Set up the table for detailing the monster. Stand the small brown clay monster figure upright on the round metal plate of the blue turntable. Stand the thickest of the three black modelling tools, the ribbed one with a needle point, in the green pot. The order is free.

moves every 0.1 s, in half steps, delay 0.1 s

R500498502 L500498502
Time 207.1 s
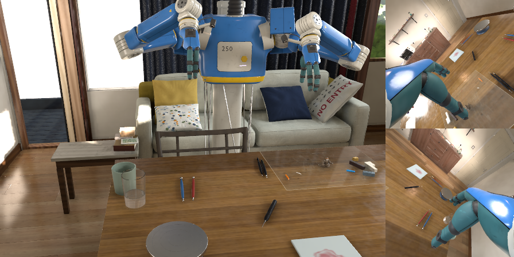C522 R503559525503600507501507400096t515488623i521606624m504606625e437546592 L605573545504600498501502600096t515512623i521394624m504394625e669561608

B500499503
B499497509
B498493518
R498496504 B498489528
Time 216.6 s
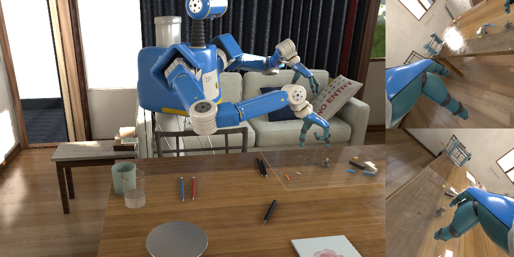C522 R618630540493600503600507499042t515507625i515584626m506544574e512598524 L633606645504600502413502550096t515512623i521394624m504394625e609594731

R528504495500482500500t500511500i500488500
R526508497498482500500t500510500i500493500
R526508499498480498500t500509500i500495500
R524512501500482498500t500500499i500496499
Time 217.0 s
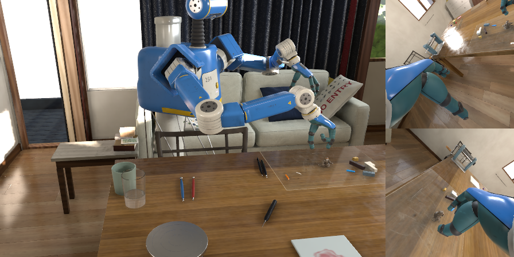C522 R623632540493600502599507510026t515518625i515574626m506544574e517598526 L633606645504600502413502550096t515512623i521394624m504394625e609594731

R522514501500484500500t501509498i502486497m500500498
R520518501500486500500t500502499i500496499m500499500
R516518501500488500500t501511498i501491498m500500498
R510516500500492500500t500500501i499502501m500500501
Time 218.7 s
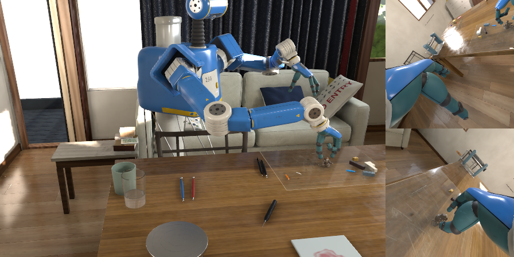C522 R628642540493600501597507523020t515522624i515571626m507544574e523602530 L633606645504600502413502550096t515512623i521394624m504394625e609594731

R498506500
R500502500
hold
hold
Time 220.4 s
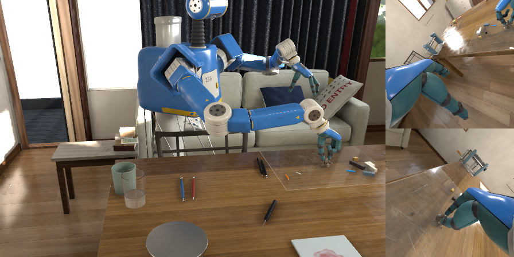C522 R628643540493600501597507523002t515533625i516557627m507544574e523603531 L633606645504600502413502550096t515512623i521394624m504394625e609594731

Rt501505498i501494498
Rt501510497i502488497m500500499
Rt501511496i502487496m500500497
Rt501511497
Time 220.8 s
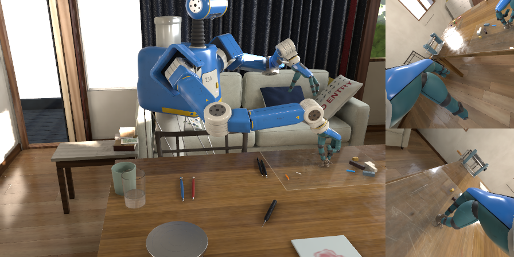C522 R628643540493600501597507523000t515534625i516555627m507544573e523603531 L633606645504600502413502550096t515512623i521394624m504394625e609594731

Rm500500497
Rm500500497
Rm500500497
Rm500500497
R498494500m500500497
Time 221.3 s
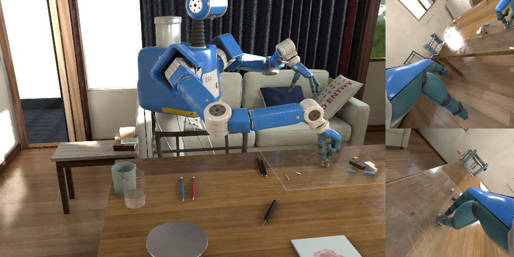C522 R628643540493600501597507523000t515534625i516554626m507544568e523603531 L633606645504600502413502550096t515512623i521394624m504394625e609594731

R498490500m500500497
R498484500
R498476502m500501498
R498472502
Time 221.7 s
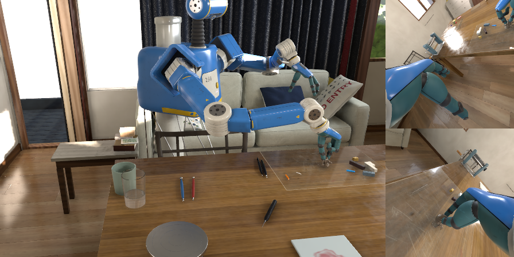C522 R628642540492600501597507523000t515535625i516554626m507544565e523602530 L633606645504600502413502550096t515512623i521394624m504394625e609594731

R498470502e502482494
R498472500
R498472500
R498474500
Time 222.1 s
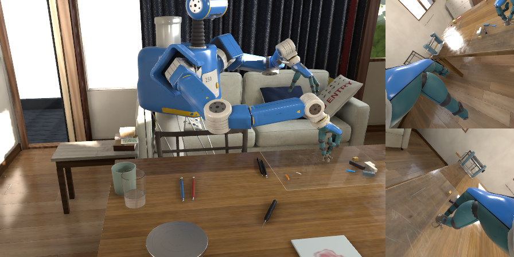C522 R628637540493600501597507523000t514535625i516554626m507545564e523599529 L633606645504600502413502550096t515512623i521394624m504394625e609594731

R500476500
R498484500
hold
hold
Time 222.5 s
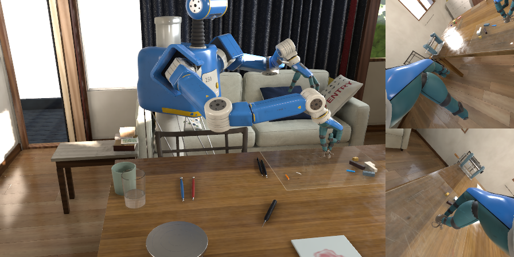C522 R628633540493600501597507523000t514535625i516554626m507545564e523597529 L633606645504600502413502550096t515512623i521394624m504394625e609594731

hold
R492494492500502500500
R485488482500506500500
R473480467500512498500
R463474455500516498500
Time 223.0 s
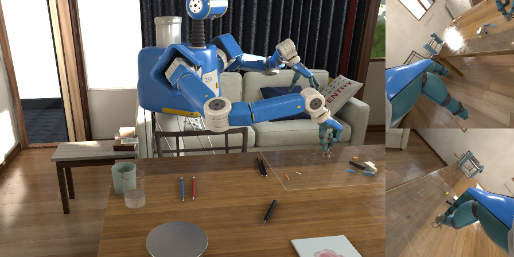C522 R627632538493600501598507521000t514535625i516554626m507545564e520597527 L633606645504600502413502550096t515512623i521394624m504394625e609594731

R454470445500520500500
R448468438500522500500
R446468434500524500500
R444468434500524500500
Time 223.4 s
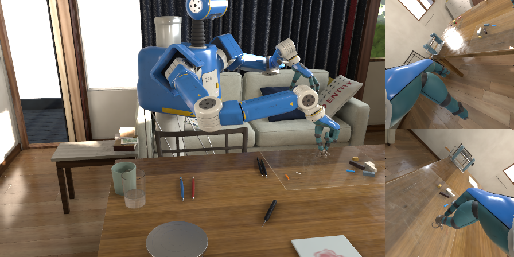C522 R618627526494600502600506507000t514535625i516554626m507545564e511594523 L633606645504600502413502550096t515512623i521394624m504394625e609594731

R444470434500524500500
R442474434500524500500
R442476436500524500500
R440478438500524500500
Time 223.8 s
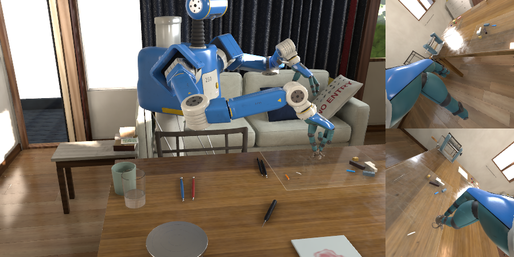C522 R608622513494600503599506491000t515535625i516554626m507545564e500591519 L633606645504600502413502550096t515512623i521394624m504394625e609594731

R438482440500524500500e446476488
R436486440500524500500
R436490440500522502500
R436492440500522502500
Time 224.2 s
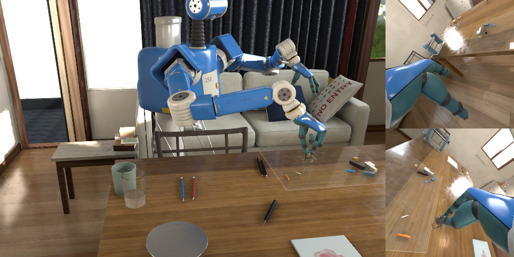C522 R596619500495600504597506475000t515535625i516553626m507545564e489587517 L633606645504600502413502550096t515512623i521394624m504394625e609595731

R434494440500524500500
R432492442498524500500
R430490446498524500500
R430490444500522500500
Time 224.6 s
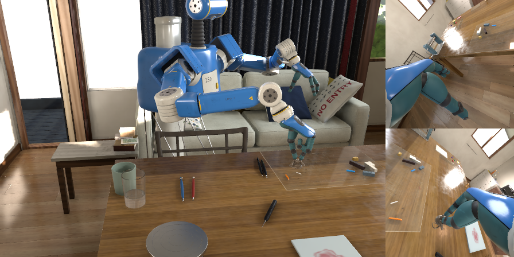C522 R584618488495600505591506460000t515535625i516553626m507545564e479583517 L633606645504600502413502550096t515512623i521394624m504394625e609595731

R432492444500522500500 L500498502
R434492446500524500500
R434494446500524500500
R432494446500524500500
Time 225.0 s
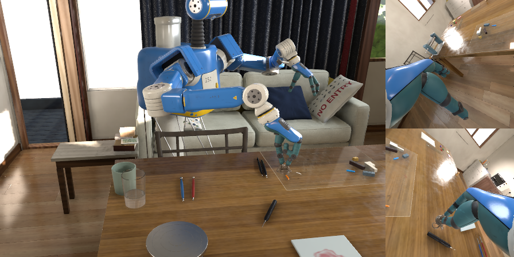C522 R571617477497600506584506446000t515535625i516553626m507545564e470579518 L633606644504600502413502550096t515512623i521394624m504394625e609595731

R430494446500522502500
R432492448500522502500
R430494448500524500500
R430496448498524500500
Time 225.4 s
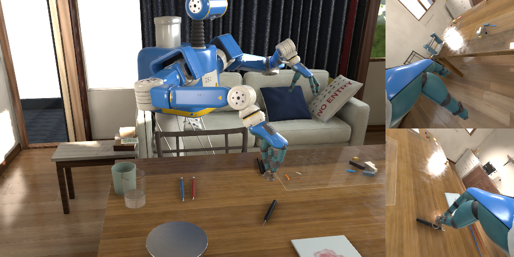C522 R558617465497600507575507434000t515535625i516553626m507545564e463574520 L633606644504600502413502550096t515512623i521394624m504394625e609595731

R426494448498524500500e474470509
R426496448500522500500e478470509
R426496448500522500500e480478509
R430500450500524500500e486484508
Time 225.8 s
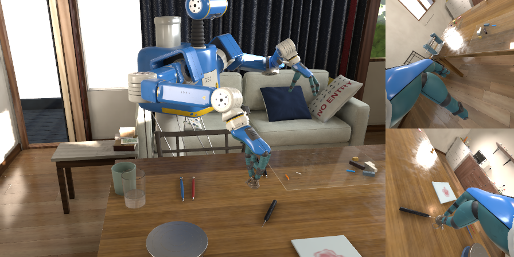C522 R544616454499600507563506423000t515535625i516553626m507545564e458569522 L633606645504600502413502550096t515512623i521394624m504394625e609594731

R431498452498524502500e490486506
R429496452498524502500
R430496450498522500500
R428502448500522500500
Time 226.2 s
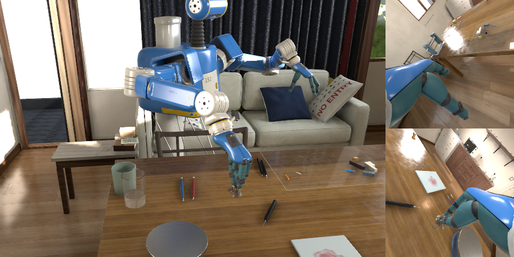C522 R530617443499600506550506414000t515535625i516553626m507545564e456566523 L633606644504600502413502550096t515512623i521394624m504394625e609595731

R428504448500524500500
R428506448500524500500
R430506448500524500500
R432508448500522502500
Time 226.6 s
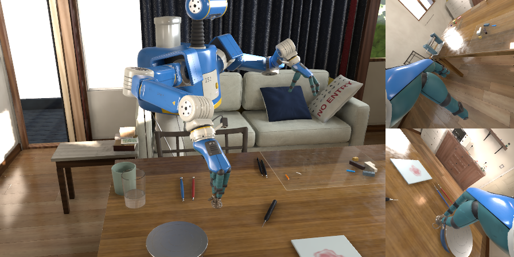C522 R516618432501600507536506407000t515535625i516553626m507545564e456569523 L633606644504600502413502550096t515512623i521394624m504394625e609595731

R432510448498522502500
R432512450498522500500
R435512454498522500500
R443512462498520502500
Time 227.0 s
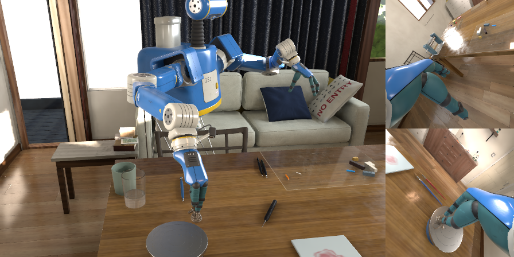C522 R503621421502600507521506403000t515535625i516553626m507545564e460574521 L633606644504600502413502550096t515512623i521394624m504394625e609595731

R455508473498514502500
R469504483498510500500
R482500491
hold
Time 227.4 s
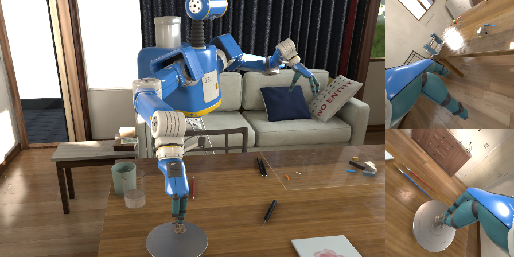C522 R494623415502600506512506401000t515535625i516553626m507545564e464577520 L633606644504600502413502550096t515512623i521394624m504394625e609595731

hold
hold
hold
hold
R500494506
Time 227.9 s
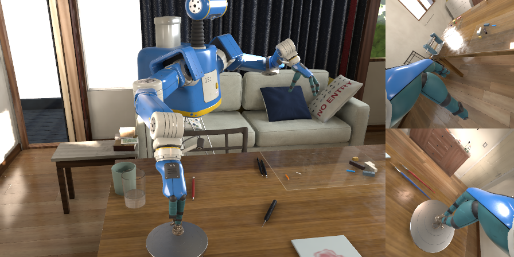C522 R494623415502600506512506401000t515535625i516553626m507545564e464577520 L633606644504600502413502550096t515512623i521394624m504394625e609595731

hold
hold
hold
R500502504
R500506504
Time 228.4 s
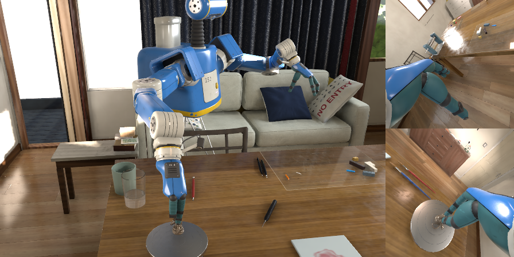C522 R494623415502600506512506401000t515535625i516553626m507545564e463576520 L633606644504600502413502550096t515512623i521394624m504394625e609595731

R500512504
R500512502
R498512502
R498508502
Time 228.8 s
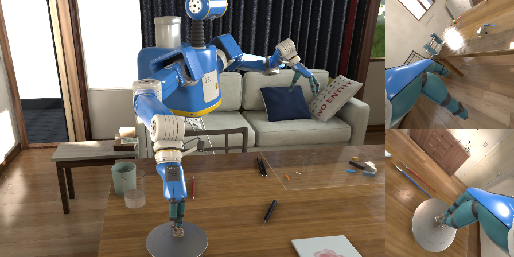C522 R494626415502600506512506401000t515535625i516553626m507545564e463578520 L633606644504600502413502550096t515512623i521394624m504394625e609595731

R500504504
R502502504
R500500504
R500500504
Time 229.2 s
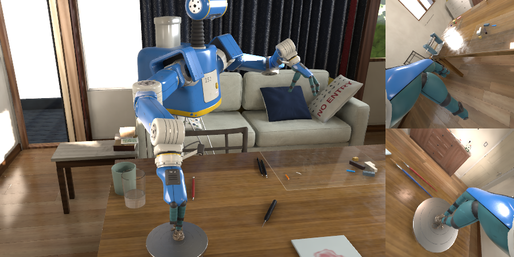C522 R495628415502600506512506401000t515535625i516553626m507545564e463579520 L633606644504600502413502550096t515512623i521394624m504394625e609595731

hold
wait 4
Rt501504498i501497499m500499502
Rt500494499i499509500m500499507
Rt500488500i498520501m500499508
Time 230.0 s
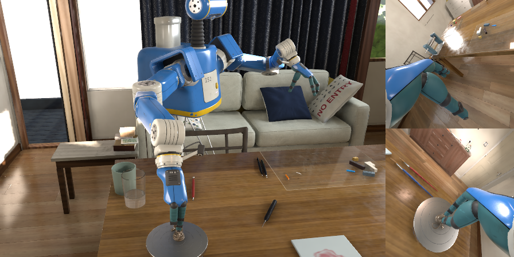C522 R495628415502600506512506401000t515534624i516554626m507544567e463579520 L633606644504600502413502550096t515512623i521394624m504394625e609595731

Rt500487500i498518499m500499507
Ri499512499
Rt500496500i500503499m500500502
hold
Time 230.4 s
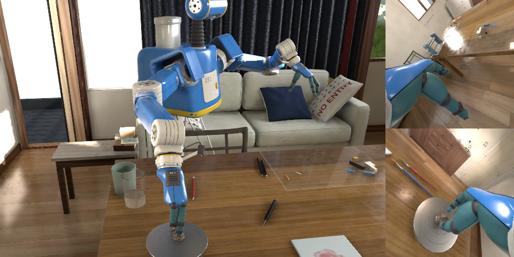C522 R495629415502600506512506401020t515522624i515571625m507543573e463579520 L633606644504600502413502550096t515512623i521394624m504394625e609595731

hold
hold
R498490504
R498484504
R500474502
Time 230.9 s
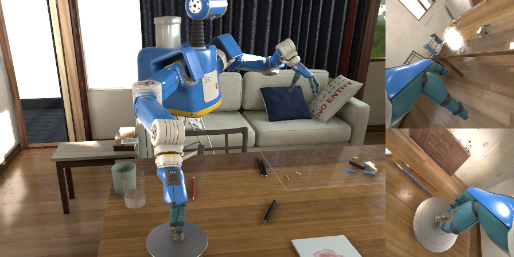C522 R494628415502600506512506401020t515522624i515571625m507543574e463578520 L633606644504600502413502550096t515512623i521394624m504394625e609595731

R500464502
R500454502
R498452502
R498464502
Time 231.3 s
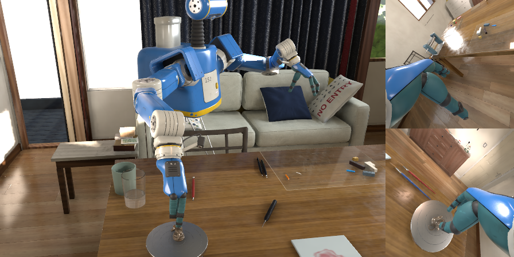C522 R494620415502600506512506401020t515522624i515571625m507543574e463575520 L633606644504600502413502550096t515512623i521394624m504394625e609595731

hold
R500494504502500500500
hold
hold
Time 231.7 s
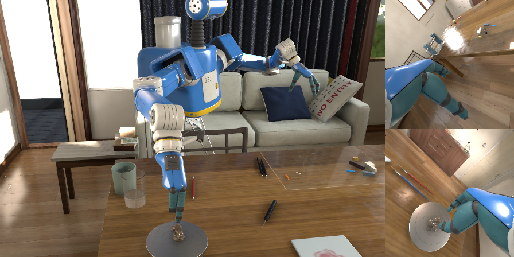C522 R494618415502600507512507401020t515522624i515571625m507543574e464575520 L633606644504600502413502550096t515512623i521394624m504394625e609595731

hold
Rt500499500i500502500m499500501
Rt500492502i501510502m499501512
Rt500480502i501519502m498510532
Rt501471499i502525500m498538547
Rt501474497i503521498m498560538
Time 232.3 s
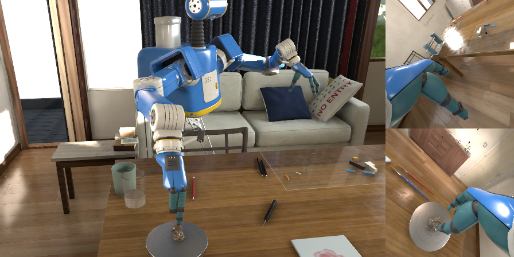C522 R494619415502600507512507401042t514509627i516586628m505546596e464575520 L633606644504600502413502550096t515512623i521394624m504394625e609595731

Ri505516497m499553520
Rm500526503
Rm501511499
hold
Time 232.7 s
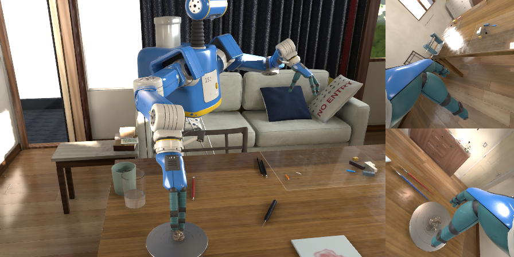C522 R494619415502600507512507401096t515489623i521604625m504602626e464575520 L633606644504600502413502550096t515512623i521394624m504394625e609595731

R504496506498498500500t500511501i500488501m500489500
R516496515498494500500t500516501m500488500
R531494525500488500500i500488500m500488500
R547494536500484500500t500511500i500492499m500488500
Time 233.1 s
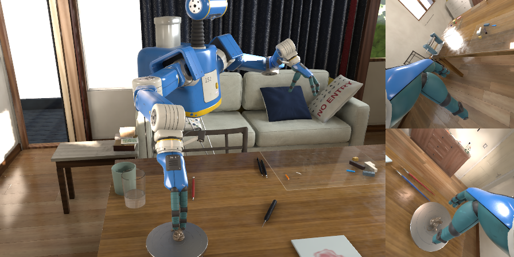C522 R497619417502600506516506401075t516502624i521592626m504593625e462574520 L633606644504600502413502550096t515512623i521394624m504394625e609595731

R559496544500478500500t500512500i500490500m500488500
R570496554500472500500t500514500i500489500m500488500e476478511
R576496560500470500500t500512500i500488500m500488500
R576498560500470500500t500509500i500490500m500493500
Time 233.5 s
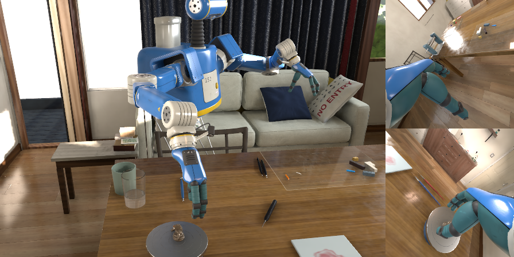C522 R509618425500600506530506405052t515514624i521581626m504581625e457570522 L633606644504600502413502550096t515512623i521394624m504394625e609595731

R574502560502470498500t500502500i500498500m500498500
R572502558502468498500t500501500i501497500m500497500
R572500558500468498500i500497500m500498500
R572500558500468500500t500505499i500494499m500496499
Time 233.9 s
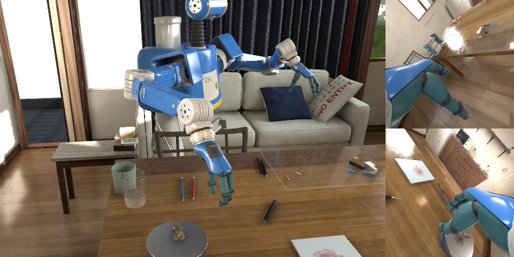C522 R523619437499600507549506413041t516519625i521575626m504575625e456569523 L633606644504600502413502550096t515512623i521394624m504394625e609595731

R570500558500470500500t500502500i500498500m500499500
R572502558500470500500t500506499i500497499m500498499
R570506558500472498500t500499500i500502500m500500501
R568510558502472498500
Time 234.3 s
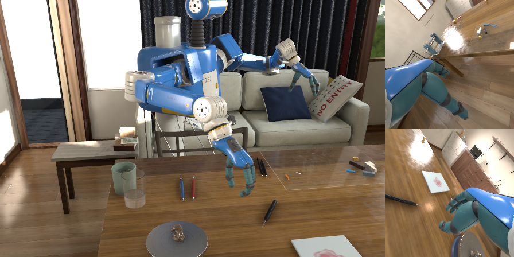C522 R538620449497600506566506425033t516523624i521570625m504572625e457572522 L633606644504600502413502550096t515512623i521394624m504394625e609595731

R564520558502474500500
R564530556500474500500
R564540556500474500500m500500499
R562546554500474498500
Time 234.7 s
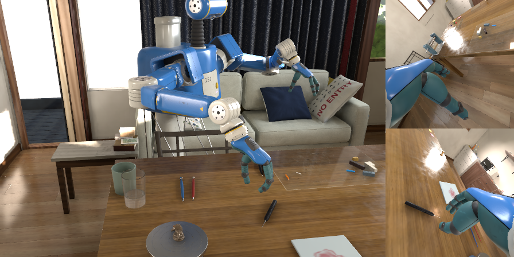C522 R551626460497600506578506438036t515521624i521572625m504573626e461578520 L633606644504600502413502550096t515512623i521394624m504394625e609595731

R558550550500476500500
R553550546500478500500
R545540537500482500500
R533530529500486498500
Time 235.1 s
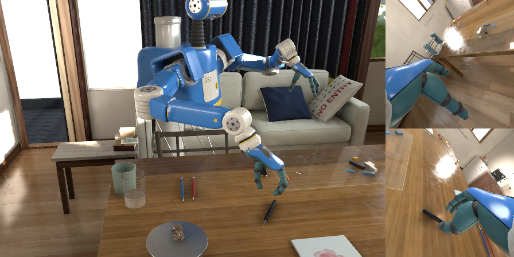C522 R562636469495600505587507451036t515521624i521572625m504573625e466586520 L633606644504600502413502550096t515512623i521394624m504394625e609595731

R519514519500492498500
R508504510
hold
hold
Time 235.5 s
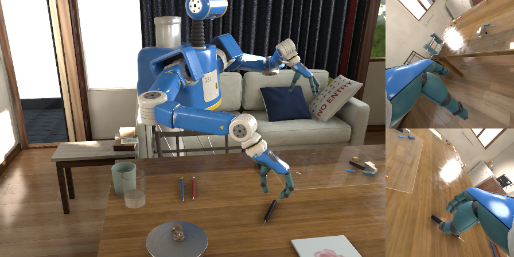C522 R565639472496600505589506456036t515521624i521572625m504573625e468588520 L633606644504600502413502550096t515512623i521394624m504394625e609595731

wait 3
R498498500
hold
hold
R498496502
hold
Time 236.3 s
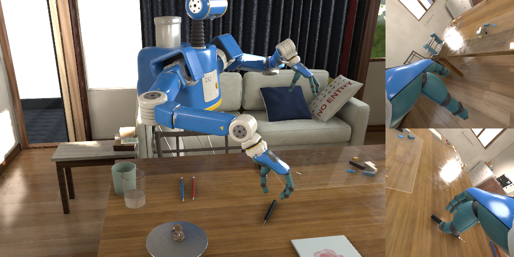C522 R565639472496600505589506456036t515521624i521572625m504573625e468588520 L633606644504600502413502550096t515512623i521394624m504394625e609595731

hold
R500504502e504496498
R500512502e506500498
R498522502
R498528502
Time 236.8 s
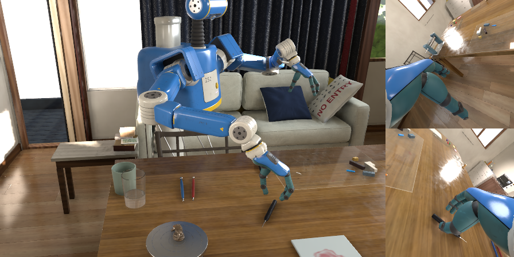C522 R565642472496600505589506456036t515521624i521572625m504573625e468588520 L633606645504600502413502550096t515512623i521394624m504394625e609594731

R498530502
R498524502
R498518502
R498514504
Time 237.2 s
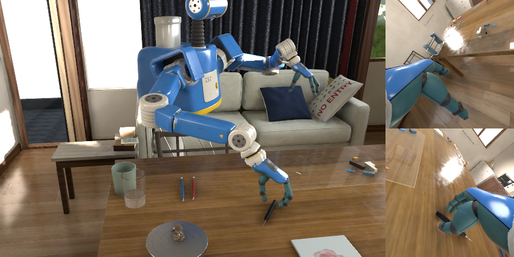C522 R565648472496600505589506456036t515521624i521572625m504573625e468591520 L633606644504600502413502550096t515512623i521394624m504394625e609594731

R500508504
R500504504
R500500502
hold
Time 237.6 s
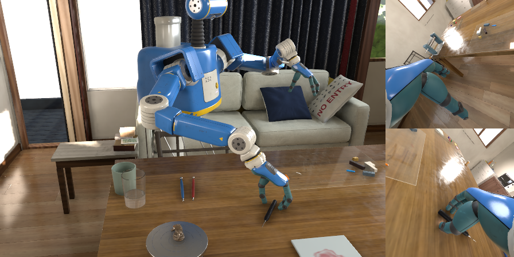C522 R565649472496600505589506456036t515521624i521572625m504573625e468592520 L633606644504600502413502550096t515512623i521394624m504394625e609594731

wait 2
R500498502
R500500502t500504500i500496500m500496500
hold
Ri500496500m500496500
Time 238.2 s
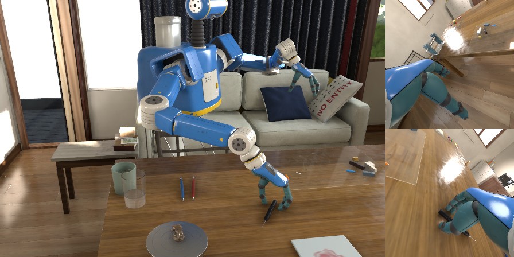C522 R565650472496600505589506456032t516523624i521570625m504570625e468592520 L633606645504600502413502550096t515512623i521394624m504394625e609594731

Rt500504500i500496500m500496500
Ri500496500m500496500
Rt500504500i500496500m500496500
Rt500504500i500496500m500496500
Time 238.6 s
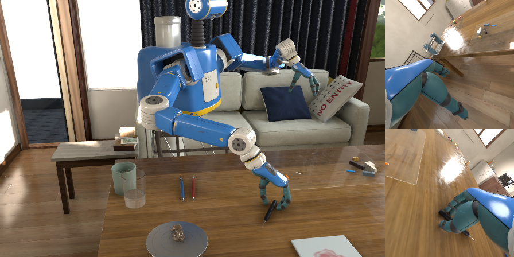C522 R565650472496600505589506456025t516526624i521566625m504566625e468592520 L633606645504600502413502550096t515512623i521394624m504394625e609594731

Ri500496500m500496500
Rt500504500i500496500m500496500
Rt499504500i500496500m500496500
Rt499504500i500496500m500496500
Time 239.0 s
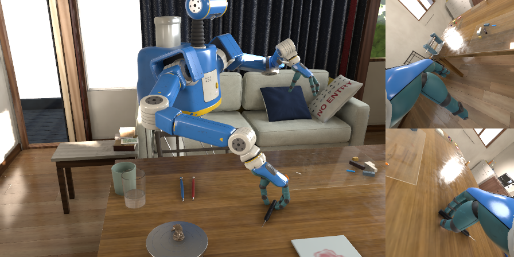C522 R565650472496600505589506456017t516529624i521561625m504561625e468592520 L633606645504600502413502550096t515512623i521394624m504394625e609594731

Rt500505500i500496500m500496500
Rt500505500i500495500m500496500
Rt500505500i500495500m500496500
Rt500503499i500499500m499500500
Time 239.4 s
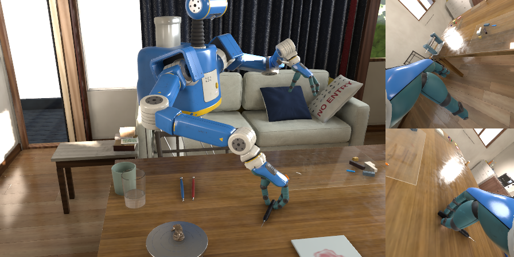C522 R565650472496600505589506456010t515532625i521557626m504557625e468592520 L633606645504600502413502550096t515512623i521394624m504394625e609594731

Rt501507498i500497498m500499499
Rt501512496i500494497m500498498
Rt501513496i500493497m501497498
Ri499492497m500496498
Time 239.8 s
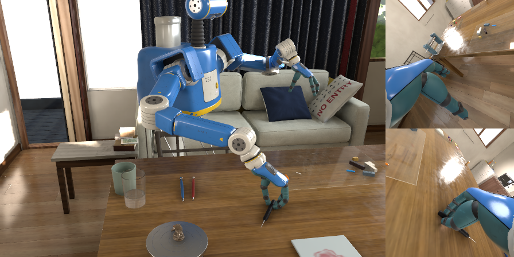C522 R565650472496600505589506456008t515534624i521556625m504557625e468592520 L633606645504600502413502550096t515512623i521394624m504394625e609594731

hold
hold
R500494502
R500488502
R500480500
